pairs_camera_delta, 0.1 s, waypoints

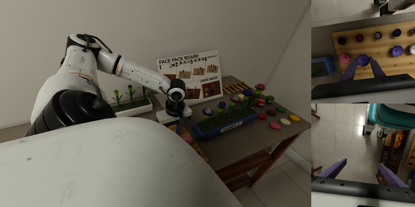R 305 273 29, 0 78 63, -36 -59 72, 128. L 70 156 665, 0 78 63, -92 24 -30, 49. Base. Head 69 39. Camera 602, 0 -78 -63

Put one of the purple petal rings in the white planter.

R: position x=+0 y=+0 z=+0 | L: position x=-35 y=-59 z=+7 rotation rx=-0.1 ry=+0.6 rz=+0.4 grip=-10 | base forward=-1 left=+0 turn_left=+0.0 | head pan=-0.2 tilt=+0.0
